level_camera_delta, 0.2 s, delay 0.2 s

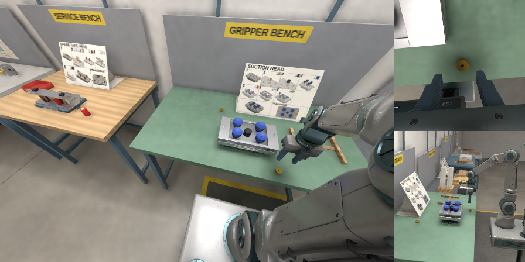R 375 486 272, 0 100 0, 97 0 -25, 48. Base. Head 14 49. Camera 589, 0 75 66, 100 0 0

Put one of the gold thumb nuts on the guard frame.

R502553489500500500500 B500500500 E499500
